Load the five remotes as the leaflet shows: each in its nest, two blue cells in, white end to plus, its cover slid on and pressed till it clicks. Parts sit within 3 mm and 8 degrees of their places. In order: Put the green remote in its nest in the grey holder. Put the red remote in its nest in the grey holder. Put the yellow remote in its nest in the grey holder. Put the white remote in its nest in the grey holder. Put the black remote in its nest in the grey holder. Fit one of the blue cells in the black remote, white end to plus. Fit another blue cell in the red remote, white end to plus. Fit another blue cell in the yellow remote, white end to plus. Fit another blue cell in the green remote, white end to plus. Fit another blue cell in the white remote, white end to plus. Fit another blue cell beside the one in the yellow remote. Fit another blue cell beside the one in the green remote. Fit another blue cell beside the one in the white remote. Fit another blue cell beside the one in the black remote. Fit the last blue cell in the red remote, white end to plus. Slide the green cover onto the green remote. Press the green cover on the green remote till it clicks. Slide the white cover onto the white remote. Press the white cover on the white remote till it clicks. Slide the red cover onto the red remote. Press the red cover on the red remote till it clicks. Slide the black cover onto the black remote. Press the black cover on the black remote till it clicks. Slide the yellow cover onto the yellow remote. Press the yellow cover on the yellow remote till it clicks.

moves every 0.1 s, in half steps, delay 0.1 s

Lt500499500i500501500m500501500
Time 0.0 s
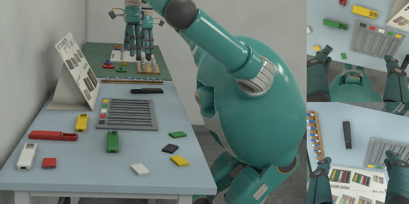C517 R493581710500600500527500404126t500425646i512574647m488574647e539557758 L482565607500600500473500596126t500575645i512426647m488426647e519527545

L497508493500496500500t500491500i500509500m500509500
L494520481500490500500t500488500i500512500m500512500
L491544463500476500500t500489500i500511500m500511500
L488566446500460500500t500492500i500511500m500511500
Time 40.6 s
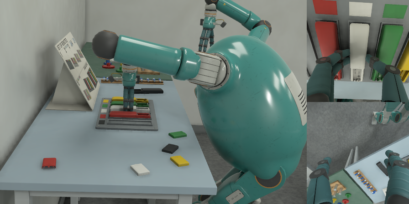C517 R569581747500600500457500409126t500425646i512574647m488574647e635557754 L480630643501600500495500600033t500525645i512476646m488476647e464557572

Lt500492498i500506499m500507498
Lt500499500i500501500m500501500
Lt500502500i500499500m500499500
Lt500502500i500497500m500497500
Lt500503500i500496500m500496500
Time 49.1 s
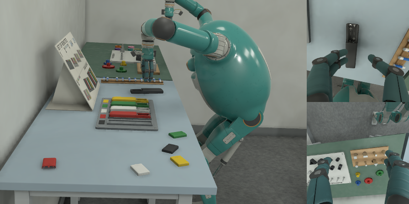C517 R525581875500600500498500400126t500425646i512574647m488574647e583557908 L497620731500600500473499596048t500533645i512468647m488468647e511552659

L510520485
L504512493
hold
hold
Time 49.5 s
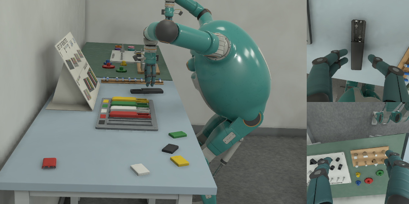C517 R525581875500600500498500400126t500425646i512574647m488574647e583557908 L499624728500600500476500597048t500533645i512468647m488468647e514554655

hold
L500518500
L501538498498502499500
L502542497e491512506
L501532498500500500500
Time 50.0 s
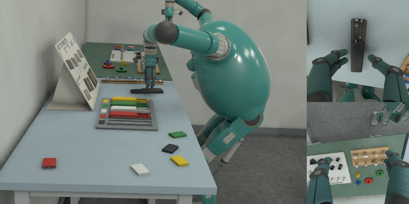C517 R525581875500600500498500400126t500425646i512574647m488574647e583557908 L499629728501600499476501597048t500533645i512468647m488468647e513556656

L503518499
hold
hold
hold
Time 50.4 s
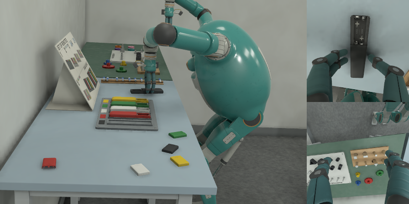C517 R525581875500600500498500400126t500425646i512574647m488574647e583556908 L500633727500600500476500597048t500533645i512468647m488468647e512557656

Lt500495500i500505500m500505500
hold
Lt500495500i500505500m500505500
Lt500495500i500505500m500505500
Lt500495500i500505500m500505500
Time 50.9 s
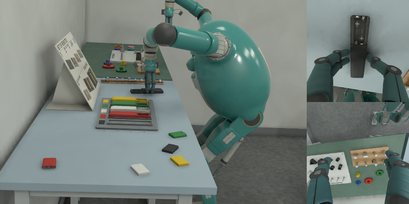C517 R525581875500600500498500400126t500425646i512574647m488574647e583556908 L500633727500600500476500597037t500528645i512474647m488474647e513557656

Lt500498500i500505500m500505500
Lt500496499i500503499m500503499
Lt500490497i500507498m500507498
Lt500483494i500511496m500511496
Lt500483494i500512496m500512496
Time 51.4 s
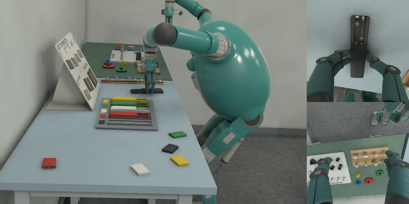C517 R525581875500600500498500400126t500425646i512574647m488574647e583556908 L500633727500600500476500597033t500526645i512476646m488476647e513557656

Lt500483494i500513496m500513496
L500488500
L497468501500498500500
L494446484500484500500
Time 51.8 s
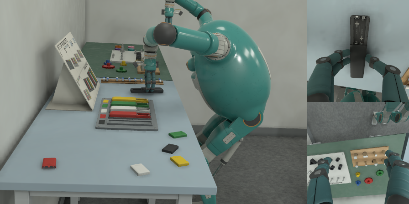C517 R525581875500600500498500400126t500425646i512574647m488574647e583556908 L500631727500600500476500597033t500525645i512476646m488476646e513557656

L492428456500462500500
L489438420500442500500
L485466391500428500500
L484490378501420498500
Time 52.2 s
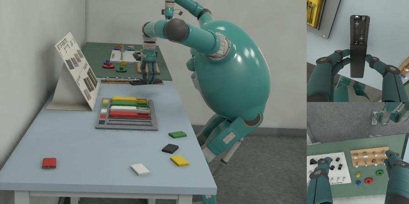C517 R525581875500600500498500400126t500425646i512574647m488574647e583556908 L497618712500600500440500580033t500525645i512476646m488476646e529551644

L481498378498414499500
L481498383498412499500
L481500386498412499500
L484500388498414499500
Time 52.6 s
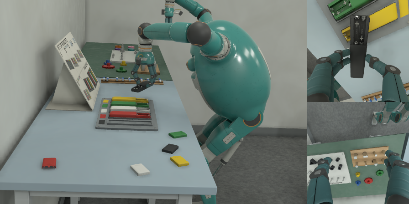C517 R525581875500600500498500400126t500425646i512574647m488574647e583556908 L493617686501600501403501526033t500525645i512476646m488476646e548552636

L483498389500414500500
L482498391499414502500
L483498387497412501500
L486498386498412499500
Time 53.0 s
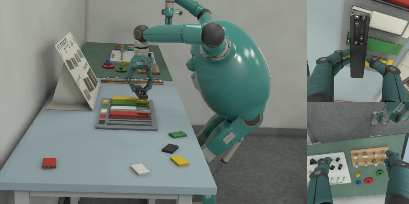C517 R525581875500600500498500400126t500425646i512574647m488574647e583556908 L490617664500600501405501469033t500525645i512476646m488476646e557552634

L486498386500412500500e517504497
L483498382499412502500e507508497
L480500380499414502500
L479504377498418499500
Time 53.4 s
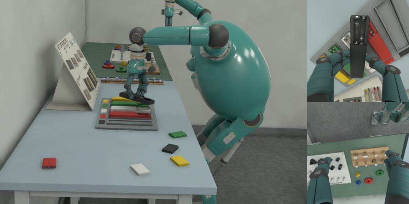C517 R525581875500600500498500400126t500425646i512574647m488574647e583557908 L486617635500600502451501413033t500525645i512476646m488476646e560553633

L479506377498424499500
L482512391497436501500
L484526414497452501500
L488534446499470502500
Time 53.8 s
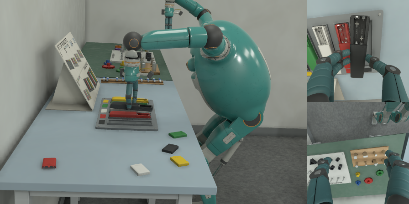C517 R525581875500600500498500400126t500425646i512574647m488574647e583557908 L482619614500600501495501400033t500525645i512476646m488476646e555554634

L494534477499486502500
L498524496
L499512502
hold
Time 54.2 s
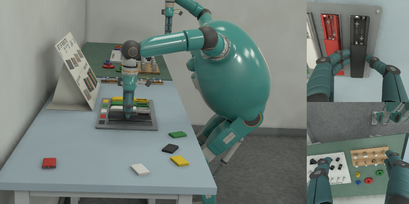C517 R525581875500600500498500400126t500425646i512574647m488574647e583557908 L481625609499600501505501400033t500525645i512476646m488476646e551556634

hold
hold
L502506501499500502500
L502512501
L502516501499502504500
